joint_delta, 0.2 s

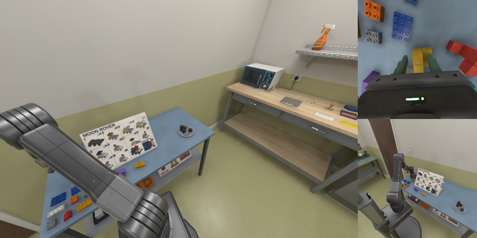R joints -39 60 74 0 46 96, 544 310 52, -1 0 -100, 84 54 -1, 52. Torso joints 541. Base. Camera -91 -38 777, 70 -37 -60, -47 -89 0

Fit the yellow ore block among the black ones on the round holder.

R500506500500493500500 B500500500
